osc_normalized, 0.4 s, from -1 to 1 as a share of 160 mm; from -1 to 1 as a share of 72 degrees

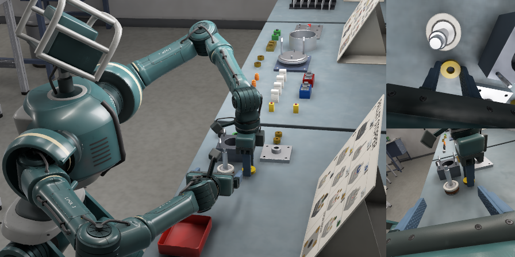R 407 36 65, -4 96 -29, 100 4 0, 102. L 460 160 15, 0 0 -100, -5 100 0, 37. Base. Camera 798 -1342 943, -28 84 -46, 96 28 -7

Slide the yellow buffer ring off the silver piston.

[0.000, 0.000, 0.000, 0.000, 0.000, 0.000, -0.85, 0.000, -0.001, -0.003, 0.000, 0.000, 0.000, 0.06, 0.000, 0.000, 0.000]
